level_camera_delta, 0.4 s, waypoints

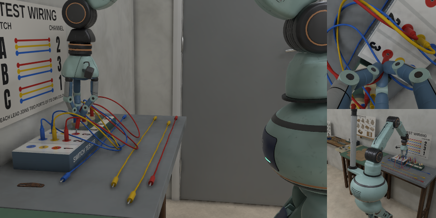R -222 201 876, -5 100 0, -100 -5 5, 0, tips 0 -5 148, 9 6 147, -6 4 148. Base. Camera 308, 0 22 98, 100 0 0

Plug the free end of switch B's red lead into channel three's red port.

R499505501t500509496i491494495m509494494 B499500500
